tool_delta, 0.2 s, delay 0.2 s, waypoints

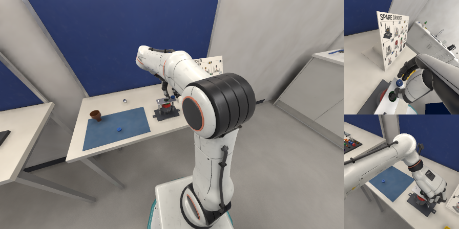R 3 443 605, 0 100 1, 90 -1 43, 36, tips 21 38 176, 33 95 178, 9 95 178, -14 57 94, -30 55 84. Camera 592, 0 72 70, 100 0 0

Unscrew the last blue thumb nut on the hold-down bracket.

R499500502499499573501t500499500i500500500m500499500r500500500l500500500
